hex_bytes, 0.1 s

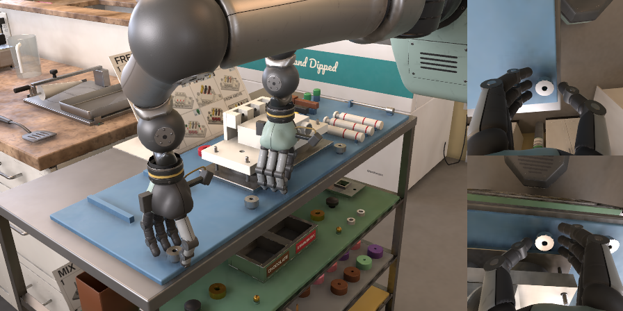R 85 531 1025, 0 100 0, -52 0 -86, 42, tips 0 -31 145, 23 30 147, 0 29 147, -23 29 147. L -126 531 764, 1 100 0, 63 -1 -78, 43, tips 0 31 145, 23 -29 146, 0 -29 146, -23 -29 147. Base. Camera 566, -2 42 91, 100 4 0

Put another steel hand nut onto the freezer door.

80080580F800800800A84800800800800800800800800800800800800800800800800800800A85800800800800800800800800800800800800800800800
